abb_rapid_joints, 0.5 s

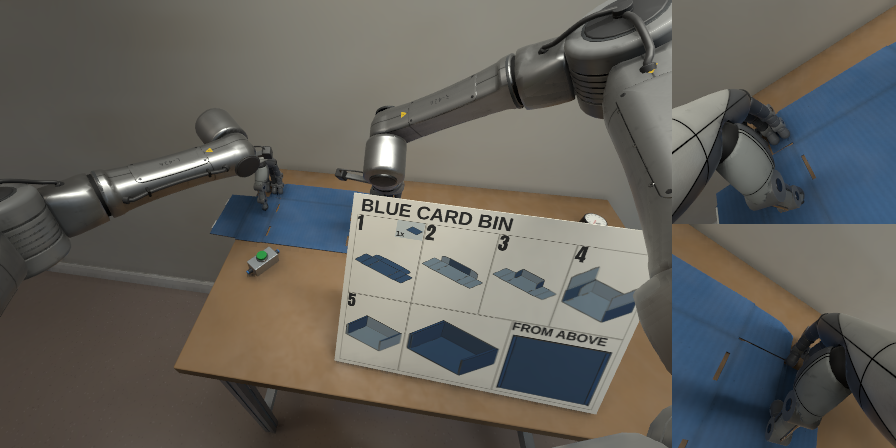R joints 95 46 -115 88 -108 57 -81, 653 -204 849, -15 2 -99, 87 -48 -14, 30, tips 14 19 122, 16 83 124, 6 47 80, -11 44 71. L joints 69 35 -71 81 65 -59 46, 749 62 866, -23 -7 -97, -92 34 19, 63, tips 12 -11 134, 25 -90 136, 6 -91 136, -11 -91 131. Torso joints 708. Base. Head -9 47. Camera 135 -13 1406, 67 -10 -73, -15 -99 0
T_ROB_R: MoveAbsJ [95.4,46.4,-114.7,88.3,-108.1,57.1,-80.6], vmax, fine, tool0;
T_ROB_R: g_MoveTo 30.2;
T_ROB_R: Set_thumb [14.4,18.6,122.3];
T_ROB_R: Set_index [16.3,82.8,123.6];
T_ROB_R: Set_middle [6.5,47.1,80.2];
T_ROB_R: Set_ring [-10.8,43.8,71.3];
T_ROB_L: MoveAbsJ [68.9,35.1,-71.0,80.7,65.1,-58.9,45.5], vmax, fine, tool0;
T_ROB_L: g_MoveTo 63.3;
T_ROB_L: Set_thumb [12.1,-11.2,134.1];
T_ROB_L: Set_index [24.6,-90.2,135.8];
T_ROB_L: Set_middle [6.4,-91.2,135.6];
T_ROB_L: Set_ring [-11.1,-91.4,131.1];
Set_torso [707.9];
Set_base [0.0,0.0,0.0];
Set_head [-8.6,47.0];

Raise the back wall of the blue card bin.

T_ROB_R: MoveAbsJ [95.5,43.3,-111.2,80.6,-100.5,57.9,-89.9], vmax, fine, tool0;
T_ROB_R: g_MoveTo 30.1;
T_ROB_R: Set_thumb [14.3,18.2,122.5];
T_ROB_R: Set_index [16.3,82.4,123.1];
T_ROB_R: Set_middle [6.4,47.1,80.3];
T_ROB_R: Set_ring [-10.7,43.9,71.4];
T_ROB_L: MoveAbsJ [67.2,42.5,-68.9,87.1,67.4,-60.4,43.6], vmax, fine, tool0;
T_ROB_L: g_MoveTo 64.3;
T_ROB_L: Set_thumb [11.9,-11.1,134.1];
T_ROB_L: Set_middle [6.1,-91.2,135.2];
T_ROB_L: Set_ring [-11.1,-91.8,131.2];
Set_base [0.1,-0.2,0.0];
